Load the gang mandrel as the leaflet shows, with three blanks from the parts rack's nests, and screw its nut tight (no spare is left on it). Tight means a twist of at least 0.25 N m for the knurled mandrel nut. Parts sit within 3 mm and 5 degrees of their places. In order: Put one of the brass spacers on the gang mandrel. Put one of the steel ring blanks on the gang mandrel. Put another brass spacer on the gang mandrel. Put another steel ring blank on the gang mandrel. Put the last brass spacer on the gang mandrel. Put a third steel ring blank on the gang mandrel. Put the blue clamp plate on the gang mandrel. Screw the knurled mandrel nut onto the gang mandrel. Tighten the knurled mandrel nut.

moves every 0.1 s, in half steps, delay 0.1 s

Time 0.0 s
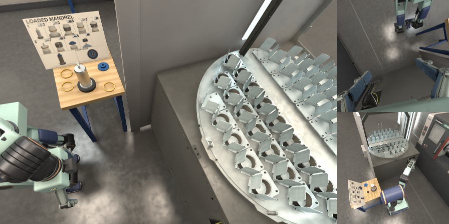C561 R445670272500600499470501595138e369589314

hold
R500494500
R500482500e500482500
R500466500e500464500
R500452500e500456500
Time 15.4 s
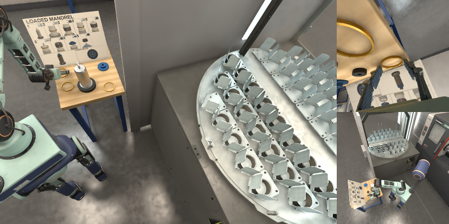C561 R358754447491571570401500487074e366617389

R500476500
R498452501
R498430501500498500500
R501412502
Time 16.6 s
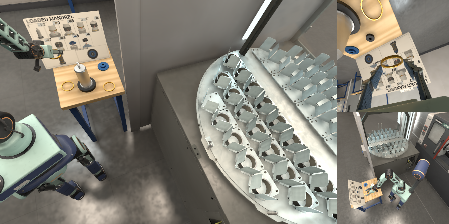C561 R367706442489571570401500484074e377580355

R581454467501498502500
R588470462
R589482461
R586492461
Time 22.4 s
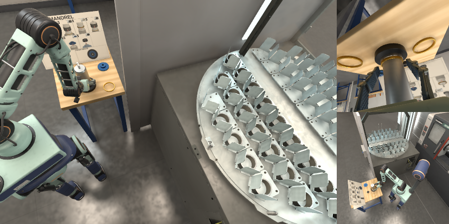C561 R403746426488570570402501482090e416610374

R502432499486504500500
R500410500481506500500
R497400502475510502500
R497406499471516502500
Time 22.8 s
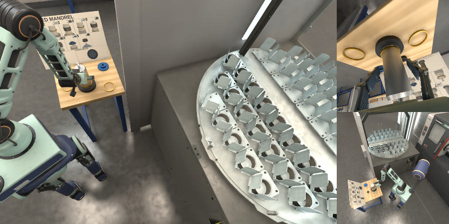C561 R403733426490577563401499485090e409594363

R499420498469518501500
R503432501471520500500
R507436500472520501500e536488441
R506434498471522502500e522492457
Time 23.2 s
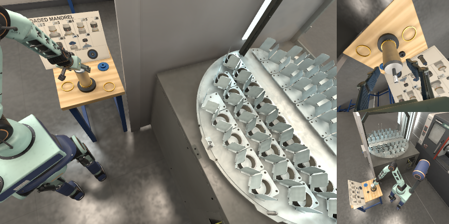C561 R403715425497589546400497499090e406581344

R505436492470522505500e507494474
R510436489470524505497
R523432480473526506500
R534430471476526506500
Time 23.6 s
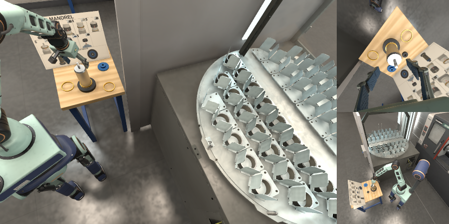C561 R406701423503597525402498518090e407578337

R549432458480528506500
R563436450485530507500
R573446440490528507500
R580456436493528507500e496488460
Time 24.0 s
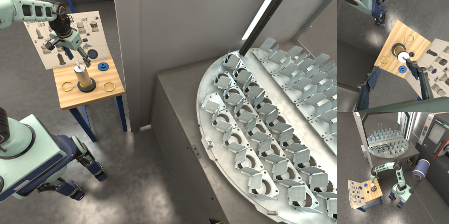C561 R416686414502599510408498539087e404575330

R584464434493530507500e500492464
R584472434493528507500e500496471
R584480431492528505500e505498478
R587486429493530504500e511500481
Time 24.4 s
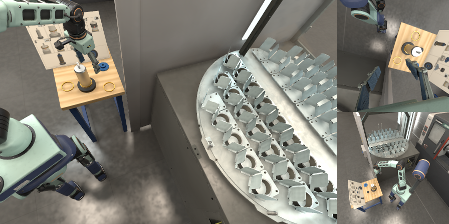C561 R433678400499600505418496558087e402573322

R584492431493530504500e518504484
R581496433493528504500e525508486
R563500447493522504500
R545502463495516503500
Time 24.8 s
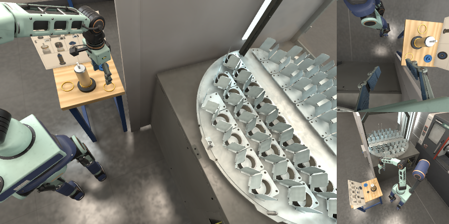C561 R451675385495600501433496574087e406574319

R524502482498508501500
hold
hold
R498500501499500498500
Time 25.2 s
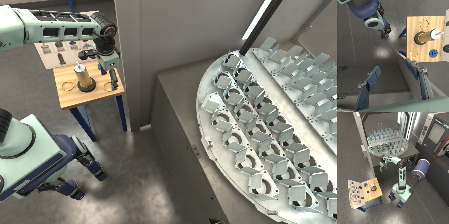C561 R458675380493600500439496579087e409575318

hold
hold
B497499500
B491497501
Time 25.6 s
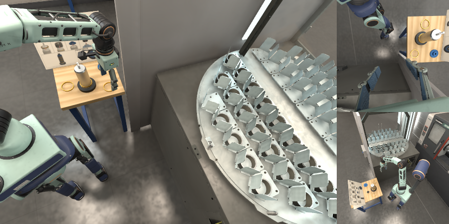C561 R457675380494600500439497579087e408574318

B484495503
B476492505
B468490506
B461488507
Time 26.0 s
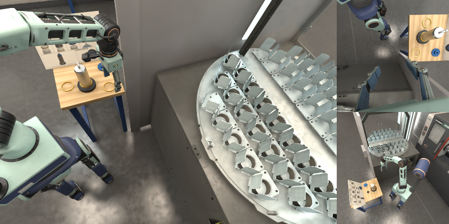C561 R463675378494600500439497579087e414574315

B455486508
B449484509
B444482509
B440480510
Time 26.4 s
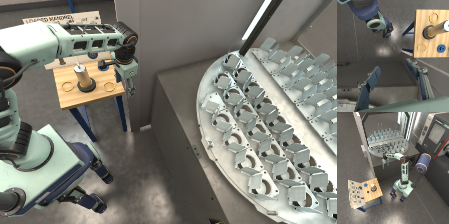C561 R479675370494600500437497577087e432574307

B437479511
B435479512
B434479512
B433479512
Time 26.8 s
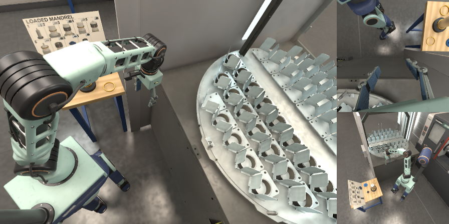C561 R502675361494600499434497575087e458574296

B434479512
B434479512
B437479511
B441481510
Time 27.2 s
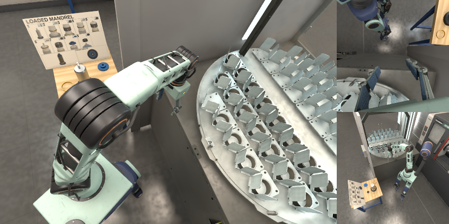C561 R528675351494600499432497573087e485574285

R498500501 B444482509
B449484509
B454485508
B461488507
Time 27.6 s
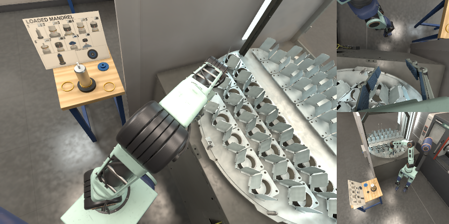C561 R549675344494600499430496571087e509574277

B467490506
B474492505
B483494503
B491497501
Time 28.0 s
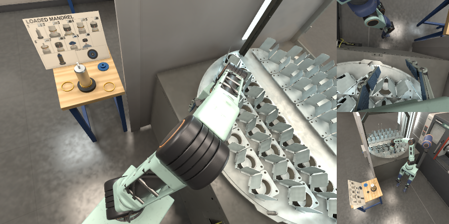C561 R563675340494600499428496570087e523574272

hold
hold
hold
hold
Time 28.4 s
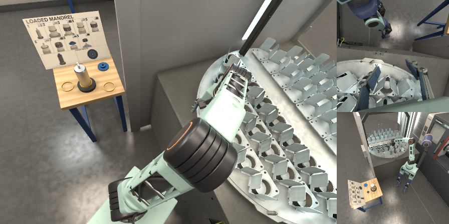C561 R564675340494600499428496569087e525574271

hold
R513502505500504500500
R532504512498508501500
R555508519497512503500
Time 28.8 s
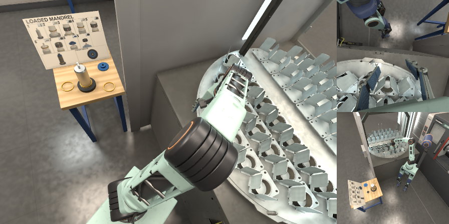C561 R566675341494600499430497571087e526575272

R571510525495518504500
R581512529495520502500
R589512532495522502500
R592514533495524502500e570564543
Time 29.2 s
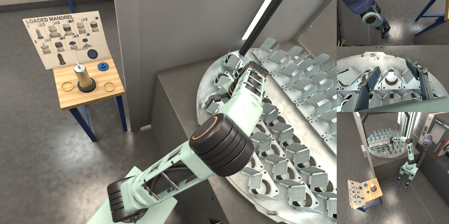C561 R582677346491600496440498580087e539583278

R591514531496522502500e565568543
R586512529496520502500e556570545
R576510527496518502500e545570546
R553508520497514499500
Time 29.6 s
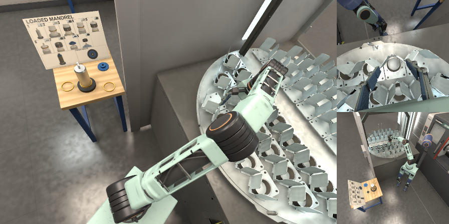C561 R601680353487599494454499589087e553598289

R534506513499510498500
R516500506
R506500504
hold
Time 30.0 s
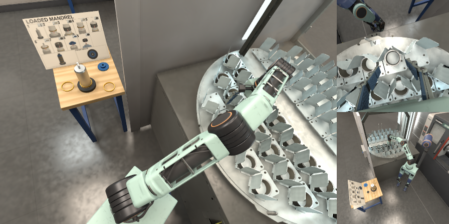C561 R607680355487599494459500591087e558607295

hold
hold
hold
hold
R499516498
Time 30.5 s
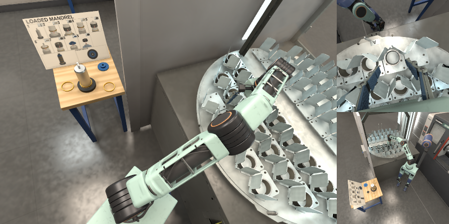C561 R607681356488599495459500591087e558607295

R497532497
R498554496498500501500
R499566498
R501564502
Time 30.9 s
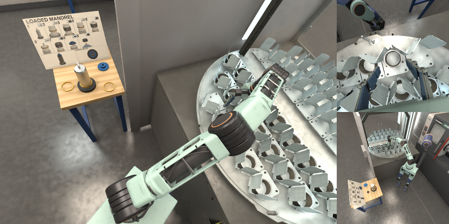C561 R607689355487599494459500591087e558608295

R501554502
R503544501
R502538499
R503532501e509512496
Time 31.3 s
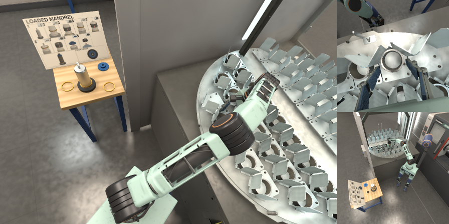C561 R608701355487599494459500591087e560611296

R501526502
R502516499
R500504500
hold
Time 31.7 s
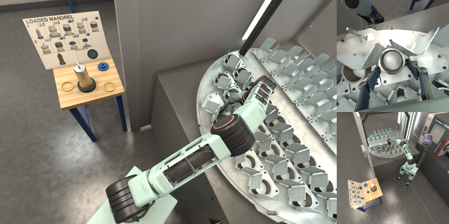C561 R608705356487599494459500591087e562614296

hold
R497500499500500500494
R493500499
R493500499
R495498498
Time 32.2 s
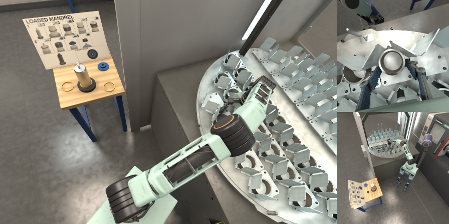C561 R607705355487599494459500591081e562613295

hold
R497500499
hold
R500500500500500500485
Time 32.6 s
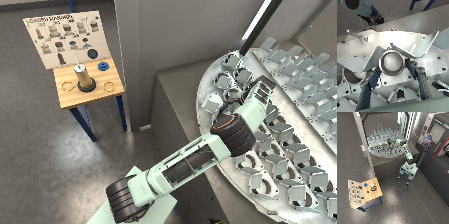C561 R606705355487599494459500591081e561612295

hold
hold
hold
hold
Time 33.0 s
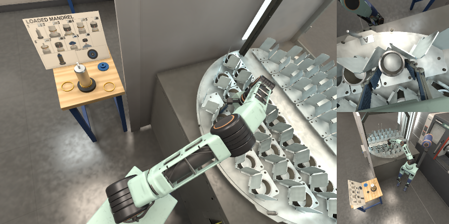C561 R606705355487599494459500591077e561612295

hold
R502494499
R503478501
R503456501
R498438501
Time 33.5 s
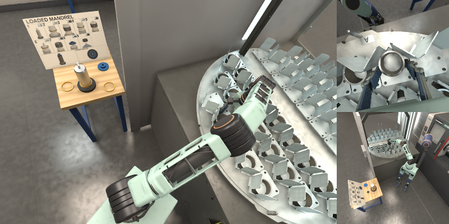C561 R607704355487599494459500591077e561611295

R497422499
R495406498
R483402497
R468410492e475460483
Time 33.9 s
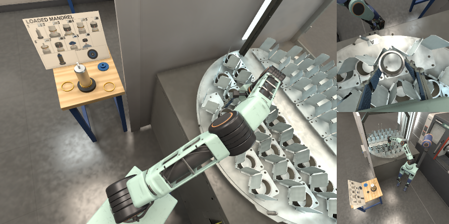C561 R606688355487599494459500591077e558606294

R445434490e467450471
R421466485
R405490484
R400498484
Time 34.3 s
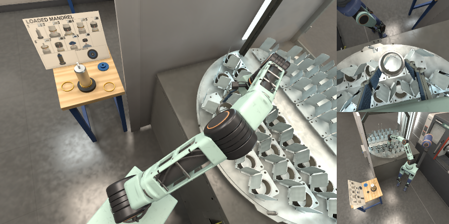C561 R595674353488599494459500591077e550595288

R402496483
R409496484
R426496487
R449498490
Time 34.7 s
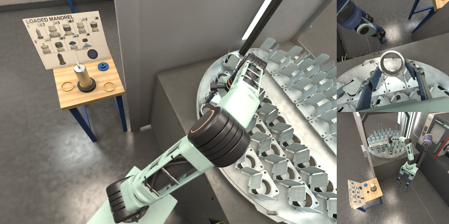C561 R574674349488599494459500591077e537583282

R472498495
R488498499
hold
hold
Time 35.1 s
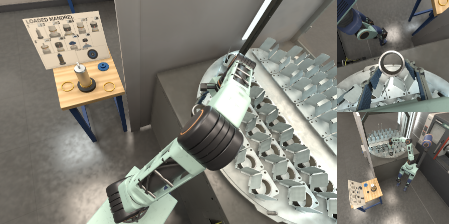C561 R566675348488599494459500591077e532580280

B501500501
B507502505
B516505513
B528508523
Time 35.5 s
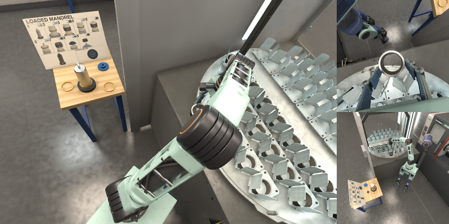C561 R564675349487599494458500591077e531580281

B539511532
B548514539
B554516545
B559518549
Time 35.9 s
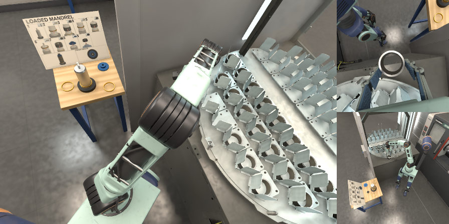C561 R536675361488599492449500586077e513580289

B562519551
B561519551
B559518550
B554517546
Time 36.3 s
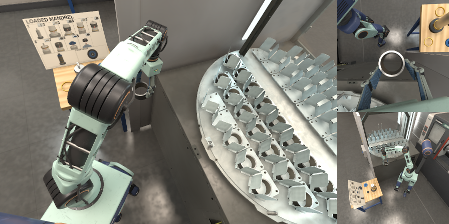C561 R492675374490599491436501577077e481580299

B548515540
B540512533
B530508525
B519505516
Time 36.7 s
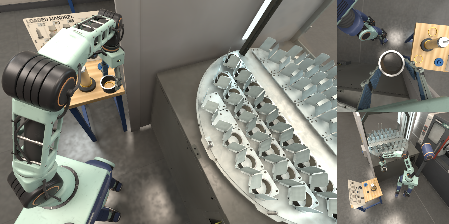C561 R458675379491599490428501569077e454580303

B507502506
hold
hold
hold
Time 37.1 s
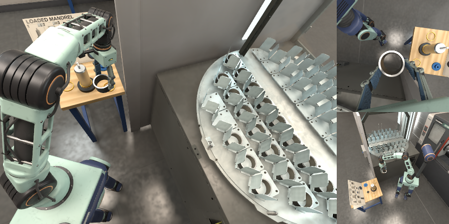C561 R454675379491599490426500568077e448580304

hold
hold
hold
R488498512500506502500
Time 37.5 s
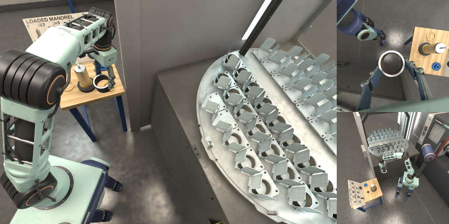C561 R453675379491599490426500568077e449580304

R475498527498512502500
R457500545498518502500
R443500559498524504500
R434502568498528506500
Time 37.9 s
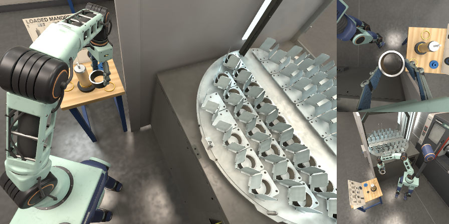C561 R446675386488599490434500575077e448582308

R430506574498530506500
R430510574498530506500e491540560
R430512574498528506500e489544558
R430516572498528506500e481544558
